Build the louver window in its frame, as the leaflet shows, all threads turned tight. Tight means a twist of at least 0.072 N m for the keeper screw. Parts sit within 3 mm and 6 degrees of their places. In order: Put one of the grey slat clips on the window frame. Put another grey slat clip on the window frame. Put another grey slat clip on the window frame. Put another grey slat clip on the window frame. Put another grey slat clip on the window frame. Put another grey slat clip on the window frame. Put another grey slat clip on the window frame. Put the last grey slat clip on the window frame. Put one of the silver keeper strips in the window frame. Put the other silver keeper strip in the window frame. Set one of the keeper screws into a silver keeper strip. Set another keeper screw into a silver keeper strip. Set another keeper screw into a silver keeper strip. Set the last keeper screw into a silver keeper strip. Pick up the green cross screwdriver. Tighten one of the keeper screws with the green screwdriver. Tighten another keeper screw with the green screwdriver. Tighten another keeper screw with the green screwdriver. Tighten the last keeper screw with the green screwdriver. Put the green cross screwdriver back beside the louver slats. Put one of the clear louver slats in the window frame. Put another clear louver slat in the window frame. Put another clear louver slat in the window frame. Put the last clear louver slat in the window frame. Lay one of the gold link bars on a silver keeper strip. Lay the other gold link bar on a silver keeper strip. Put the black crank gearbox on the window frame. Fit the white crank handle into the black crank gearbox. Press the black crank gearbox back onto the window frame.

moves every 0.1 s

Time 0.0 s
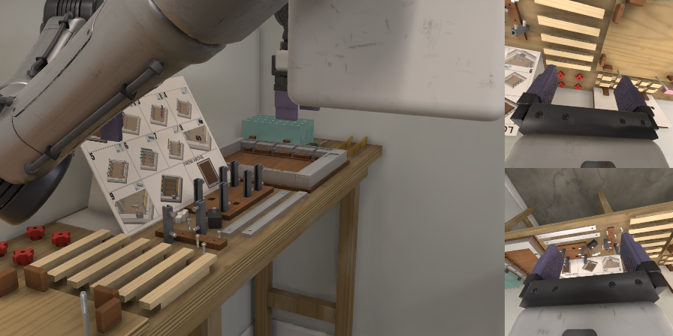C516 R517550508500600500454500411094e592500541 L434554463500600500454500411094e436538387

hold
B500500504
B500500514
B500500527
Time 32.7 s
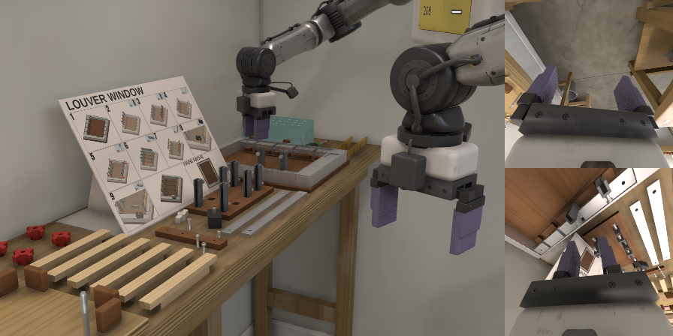C516 R498583602500600500557500418034e554515657 L546567409500600500566500425094e603485363

R496501487500519500500
R495500487500519500500
R495500486500518500500
R495500486500518500500
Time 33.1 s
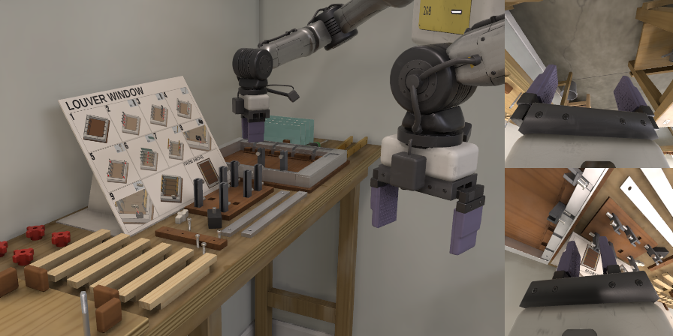C516 R496583596500600500529500404034e551520653 L546567409500600500566500425094e603485363

R495500487500518500500
R495500487500518500500
R496500487500518500500
R496499486499518500500
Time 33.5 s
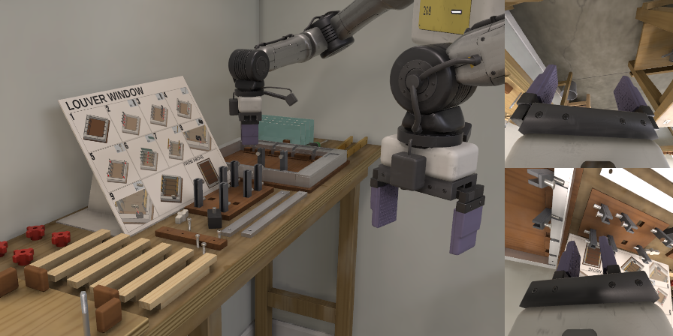C516 R494583590500600500503500400034e549525650 L546567409500600500566500425094e603485363

R496499486500519500500
R496500486500519500500
R496501486500518500500e493508491
R496501487500518500500
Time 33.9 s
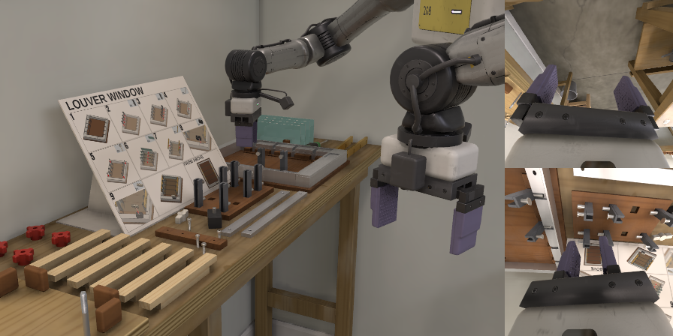C516 R492583584500600500475500403034e546529646 L546567409500600500566500425094e603485363

R496501487500518500500
R497501486500518500500
R496500486500518500500
R495500486500519500500
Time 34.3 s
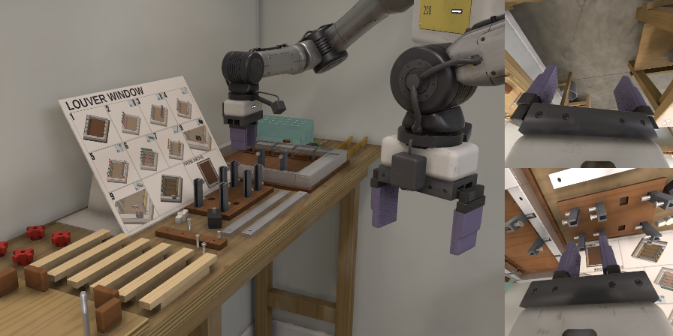C516 R491584578500600500450500414034e543534641 L546567409500600500566500425094e603485363

R495500486500519500500
R496500486500518500500
R495499487500518500500
R496499487500518500500
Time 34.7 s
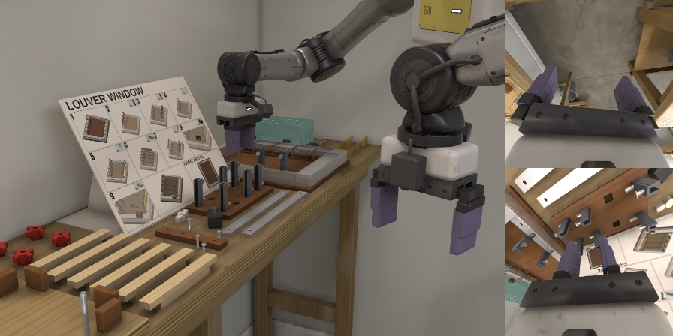C516 R489583573500600500428500431034e541538635 L546567409500600500566500425094e603485363

R496500486500518500500
R496500486500518500500
R495499486500518501500
R495500486500519500500
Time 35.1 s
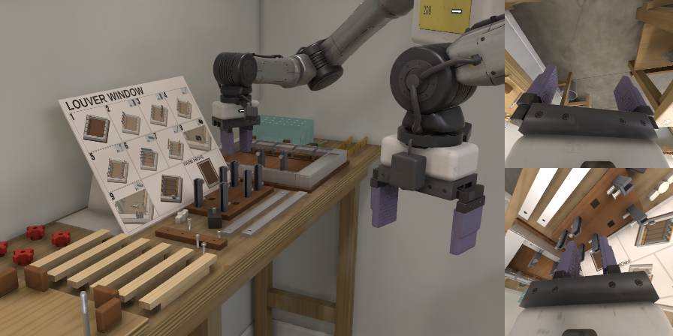C516 R487583567500600500412500453034e539543629 L546567409500600500566500425094e603485363

R495501487500519500500
R495500487500518500500
R495500487500518500500e494507487
R495500487500518500500
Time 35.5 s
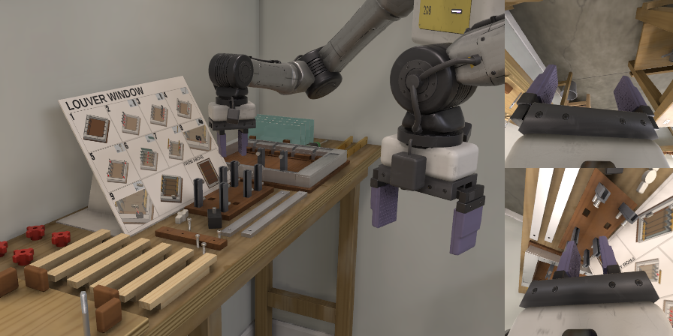C516 R485583561500600500402500479034e537547623 L546567409500600500566500425094e603485363

R496500487500518500500
R496500486500518500500
R496500486501519500500
R496500486500519500500
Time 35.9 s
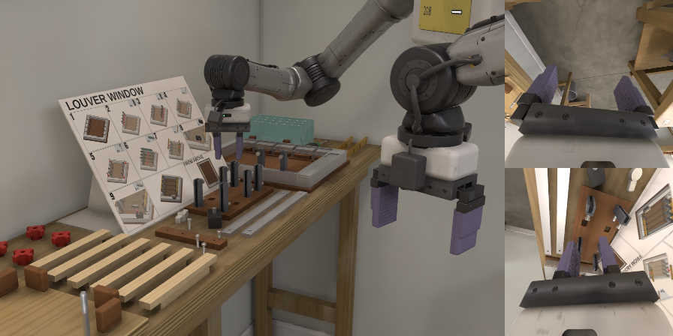C516 R483583555500600500400500506034e536551616 L546567409500600500566500425094e603485363

R496500486500518501500
R497500487500517500500
R496500487500517500500
R496503488500516500500
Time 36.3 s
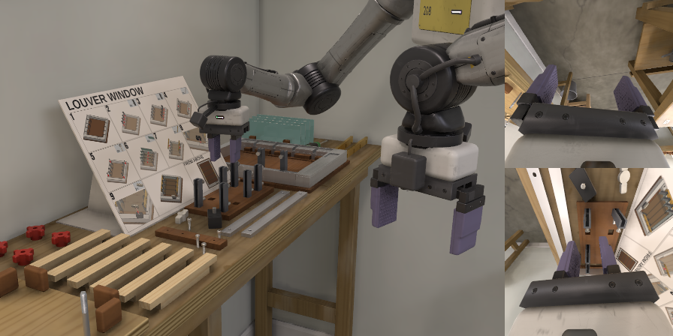C516 R481583549500600500405500532034e535554609 L546567409500600500566500425094e603485363

R497507489500514500500
R499517493500510500500
R500525497500505500500e506505497
R501529500
